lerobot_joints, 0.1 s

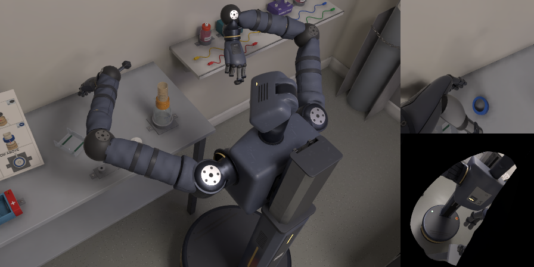R joints 118 37 -90 95 -28 106 92, 371 -130 1062, 0 0 -100, -94 34 0, 44, tips 15 18 125, 23 76 125, 6 76 125, -10 40 66, -21 39 60. L joints 112 47 -112 86 73 -65 62, 660 309 913, -1 0 -100, -95 -31 0, 96, tips 15 12 123, 21 -105 124, 4 -106 125, -12 -107 122, -28 -104 102. Torso joints 548. Base. Camera -382 665 2063, 47 -41 -78, -58 -81 8
{"right_j1.pos": 117.8, "right_j2.pos": 36.7, "right_j3.pos": -90.5, "right_j4.pos": 95.3, "right_j5.pos": -27.7, "right_j6.pos": 105.9, "right_j7.pos": 91.6, "right_grip.pos": 46, "right_thumb_x.pos": 15.0, "right_thumb_y.pos": 17.6, "right_thumb_z.pos": 124.6, "right_index_x.pos": 23.4, "right_index_y.pos": 76.3, "right_index_z.pos": 125.5, "right_middle_x.pos": 6.5, "right_middle_y.pos": 76.1, "right_middle_z.pos": 125.1, "right_ring_x.pos": -9.9, "right_ring_y.pos": 40.1, "right_ring_z.pos": 66.5, "right_little_x.pos": -21.4, "right_little_y.pos": 39.3, "right_little_z.pos": 59.5, "left_j1.pos": 111.9, "left_j2.pos": 47.1, "left_j3.pos": -112.3, "left_j4.pos": 86.3, "left_j5.pos": 72.8, "left_j6.pos": -65.5, "left_j7.pos": 62.4, "left_grip.pos": 100, "left_thumb_x.pos": 14.9, "left_thumb_y.pos": 12.2, "left_thumb_z.pos": 122.8, "left_index_x.pos": 20.8, "left_index_y.pos": -105.5, "left_index_z.pos": 124.0, "left_middle_x.pos": 4.0, "left_middle_y.pos": -106.3, "left_middle_z.pos": 125.1, "left_ring_x.pos": -12.4, "left_ring_y.pos": -106.8, "left_ring_z.pos": 121.6, "left_little_x.pos": -28.0, "left_little_y.pos": -104.0, "left_little_z.pos": 102.5, "t1.pos": 547.8, "forward.pos": 0.0, "left.pos": 0.0, "turn_left.pos": 0.0}

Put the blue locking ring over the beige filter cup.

{"right_j1.pos": 117.6, "right_j2.pos": 36.8, "right_j3.pos": -90.5, "right_j4.pos": 95.6, "right_j5.pos": -27.8, "right_j6.pos": 105.7, "right_j7.pos": 91.5, "right_grip.pos": 45, "right_thumb_x.pos": 14.9, "right_thumb_y.pos": 18.2, "right_thumb_z.pos": 124.0, "right_index_x.pos": 23.4, "right_index_y.pos": 76.2, "right_index_z.pos": 125.5, "right_middle_x.pos": 6.5, "right_middle_y.pos": 76.1, "right_middle_z.pos": 125.1, "right_ring_x.pos": -9.9, "right_ring_y.pos": 40.1, "right_ring_z.pos": 66.6, "right_little_x.pos": -21.1, "right_little_y.pos": 39.5, "right_little_z.pos": 59.0, "left_j1.pos": 108.8, "left_j2.pos": 46.9, "left_j3.pos": -114.1, "left_j4.pos": 85.2, "left_j5.pos": 69.7, "left_j6.pos": -61.7, "left_j7.pos": 65.6, "left_grip.pos": 100, "left_thumb_x.pos": 15.0, "left_thumb_y.pos": 12.8, "left_thumb_z.pos": 122.7, "left_index_x.pos": 21.6, "left_index_y.pos": -106.2, "left_index_z.pos": 124.2, "left_middle_x.pos": 4.1, "left_middle_y.pos": -106.3, "left_middle_z.pos": 124.7, "left_ring_x.pos": -12.3, "left_ring_y.pos": -107.0, "left_ring_z.pos": 121.5, "left_little_x.pos": -28.0, "left_little_y.pos": -104.9, "left_little_z.pos": 102.2, "t1.pos": 549.8, "forward.pos": 0.1, "left.pos": 0.0, "turn_left.pos": 0.0}
